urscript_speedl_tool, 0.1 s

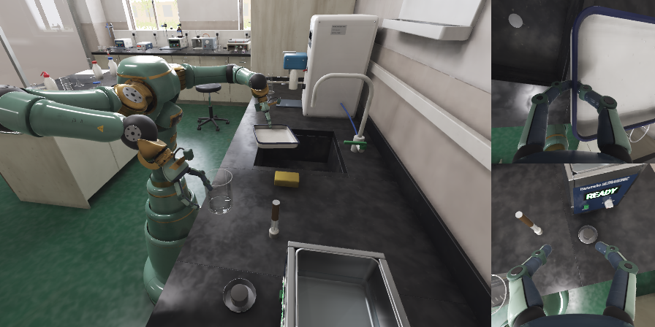R -92 318 367, 65 72 -24, -34 0 -94, 47, tips 0 -29 96, 0 29 97. L 91 393 867, 28 91 -30, 3 -32 -95, 0, tips 0 4 95, 0 -4 96. Camera 1378, -1 55 84, 100 1 0

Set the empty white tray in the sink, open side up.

speedl(in_tool([0.000, 0.000, 0.000, 0.00, 0.00, 0.00]), a=5) # right
rq_move(109) # right
set_thumb([0.000, 0.000, 0.000]) # right
set_index([0.000, 0.000, 0.000]) # right
speedl(in_tool([0.040, -0.033, 0.017, 0.14, 0.06, -0.69]), a=5) # left
rq_move(255) # left
set_thumb([0.000, 0.000, 0.000]) # left
set_index([0.000, 0.000, 0.000]) # left
